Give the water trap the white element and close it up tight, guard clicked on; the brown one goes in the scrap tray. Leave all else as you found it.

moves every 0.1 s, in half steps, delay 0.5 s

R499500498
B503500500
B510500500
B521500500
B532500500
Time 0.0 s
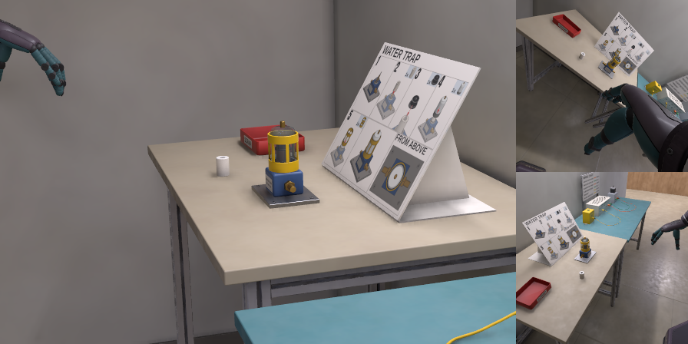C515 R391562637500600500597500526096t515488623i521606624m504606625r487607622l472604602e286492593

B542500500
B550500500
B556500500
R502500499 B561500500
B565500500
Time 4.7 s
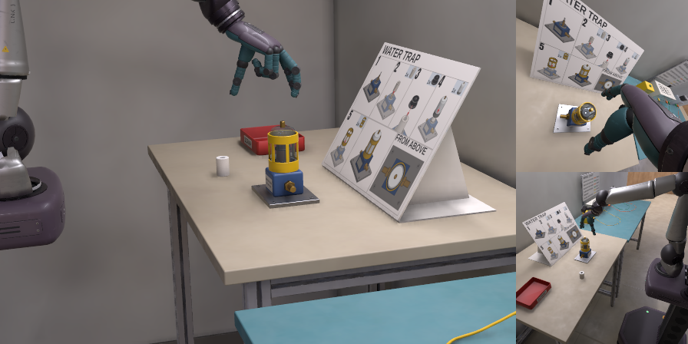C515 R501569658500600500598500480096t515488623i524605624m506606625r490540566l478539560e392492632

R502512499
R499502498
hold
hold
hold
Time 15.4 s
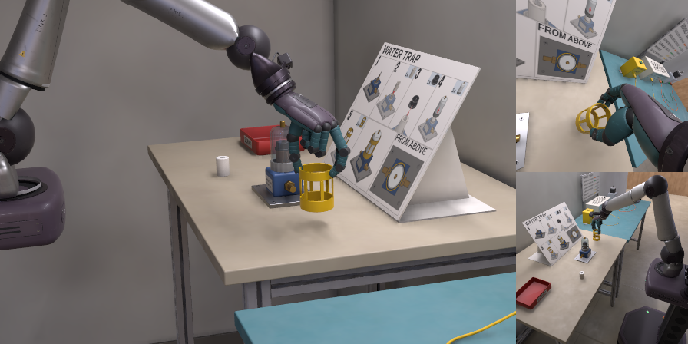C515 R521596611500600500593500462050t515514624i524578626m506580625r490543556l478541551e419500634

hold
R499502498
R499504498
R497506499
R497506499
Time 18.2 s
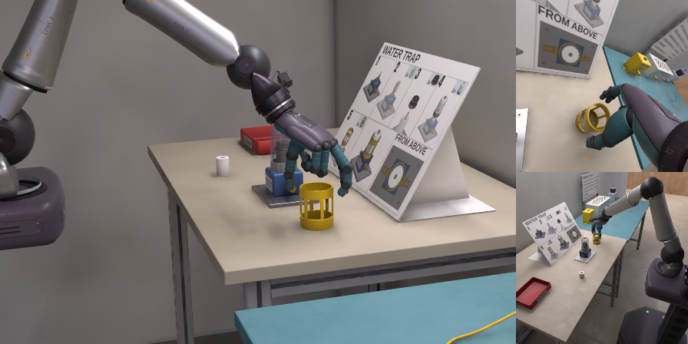C515 R521604611500600500593500462083t515498624i524595626m506596625r490540563l479539556e423502635

R497472499500504500500
R499460498500504500500
R499456498500504500500
R500452500500506500500
R498448505500510500500
R496444512500516500500
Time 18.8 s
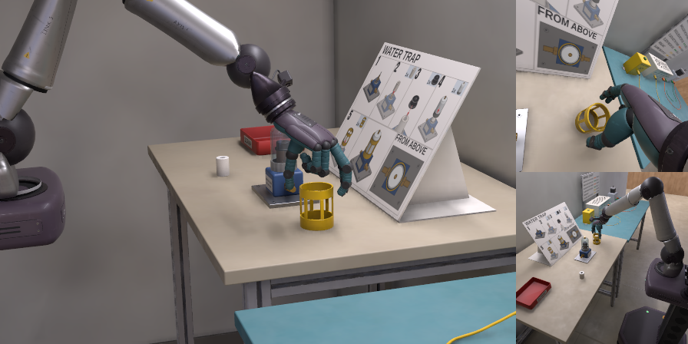C515 R521603611500600500592500462083t515498624i524595626m506596625r490540566l478539559e423502635

R494446524500522500500
R490446531500528500500
R489450538500532500500
R488452541500536500500
R487456544500538500500
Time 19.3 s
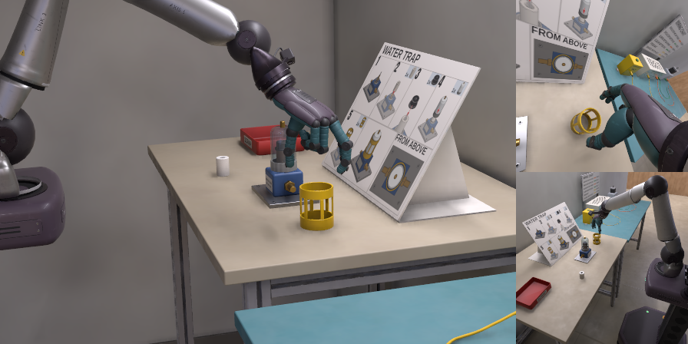C515 R521592611500600500590500457083t515498624i524595626m506596625r490540566l478539559e418500636

R485460544498540501500
R482464548498540501500
R482472548500542500500
R482480548500542500500
R480488550501544502500
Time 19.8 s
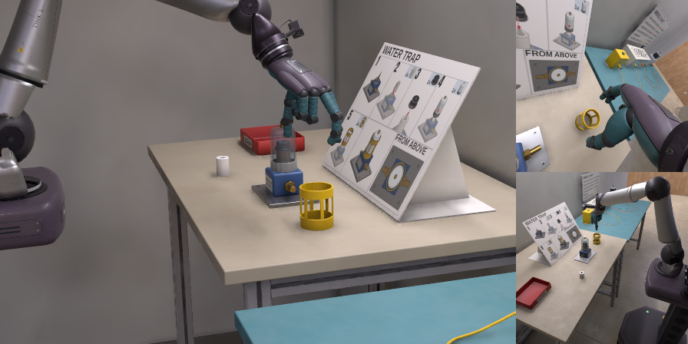C515 R519581619500600500578500437083t515498624i524595626m506596625r490540566l478539559e413500644

R481494552501544502500
R481498552500542500500
R480498550500542500500
R479498551500542500500
R480498550501542502500
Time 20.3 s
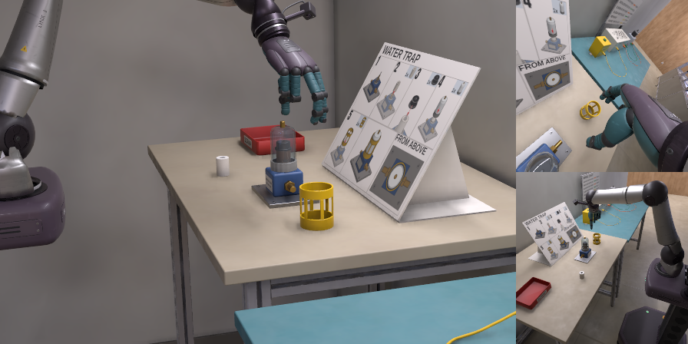C515 R516574630501600500553499415083t515498624i524595626m506596625r490540566l478539559e412502653

R482500548501540502500
R482500548501540502500
R483504545500538500500
R486510542500536500500
R488524537500534500500
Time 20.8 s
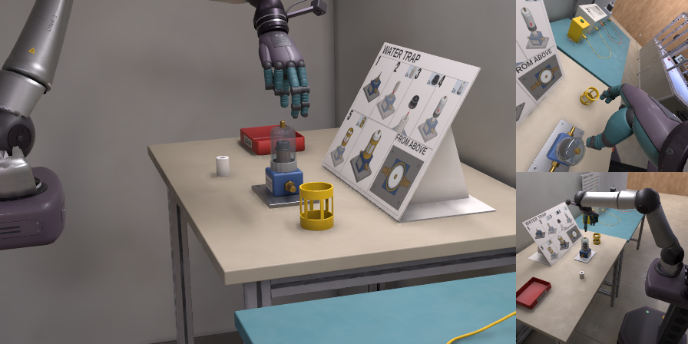C515 R512574642501600500522499402083t515498624i524595626m506596625r490540566l478539559e415508663

R492536529501530502500
R494546517501524502500
R497550508503516501500
R496550501502510499500
R497546497500508500500
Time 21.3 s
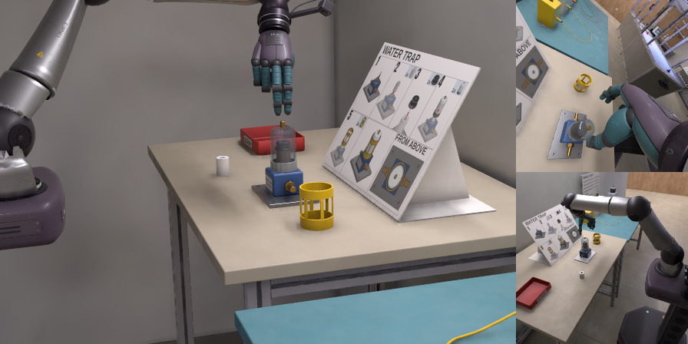C515 R509575653500600499492499400083t515498624i524595626m506596625r490540566l478539559e419515670

R499542496500506500500
R499536496500506500500
R499524496
hold
R499500498
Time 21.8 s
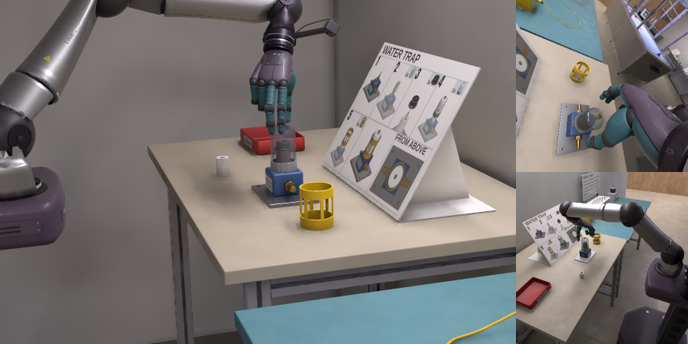C515 R508585657500600500477500403083t515498624i524595626m506596625r490540566l478539559e424521674

hold
hold
R500500500t500506500i499497500m500495500
hold
R502502499i500497500m500495500
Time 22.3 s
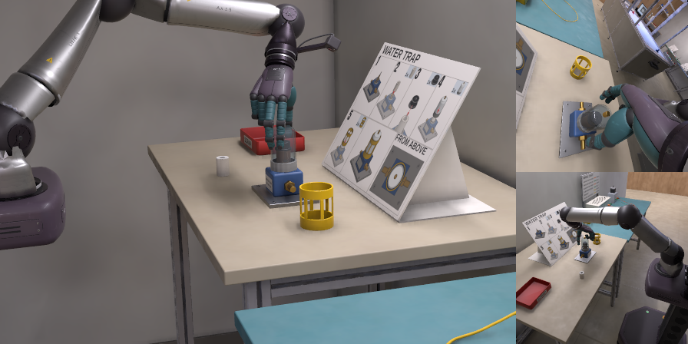C515 R508592656500600499473499404083t515498624i524595626m506596625r490540566l478539559e426523675

R502500499t500505500i500497500m500495500
Rt500505500i500497500m500495500
Rt500505500i500497500m500495500
Rt500505500i500497500m500495500
Rt500505500i500497500m500495500
Rt500505500i500497500m500495500
Rt500504500i500497500m500495500
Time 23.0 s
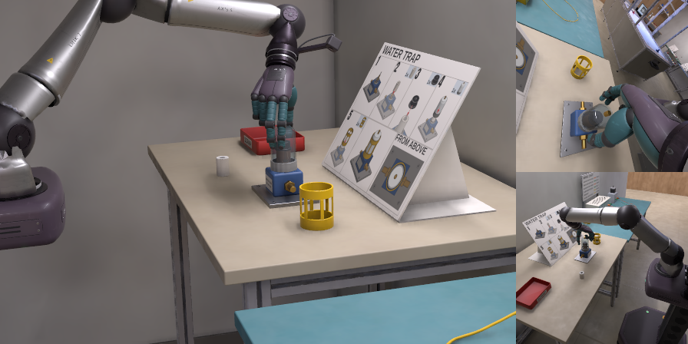C515 R508592657500600499474499404072t515504624i524592626m506590625r490540566l478539559e426524675

Rt500504500i500497500m500495500
Rt500504500i500496500m500495500
Rm500495500
Rt500503500i500496500m500495500
Rt500499500i500496500m501500500
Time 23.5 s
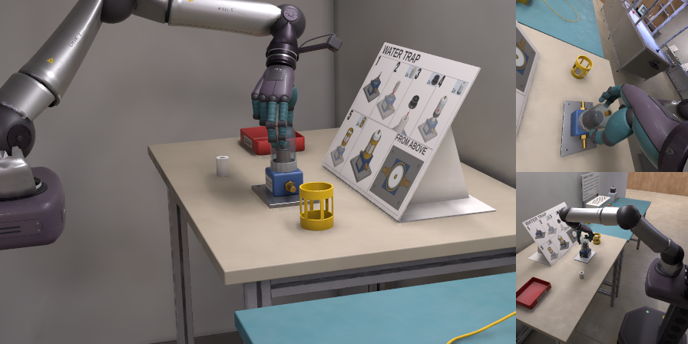C515 R508592657500600499474499404058t515512624i524587626m506582625r490540566l478539559e426524675

Ri500496500
R499500498i500495500
Ri500495500
Ri500494500
Ri500494500m499499500
Rt500514498i499493498m499493498r500500499
